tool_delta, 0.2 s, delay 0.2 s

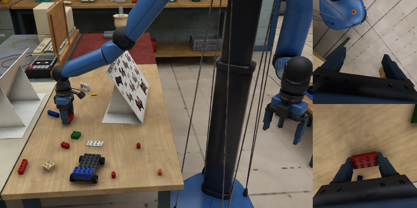R -408 719 1145, 0 100 0, -8 0 -100, 62. L 411 537 772, 0 100 0, 67 0 -74, 94. Base. Camera 737, 0 49 87, 100 -1 0

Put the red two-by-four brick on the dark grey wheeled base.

R506510472500502495490 L500500500 B500500500
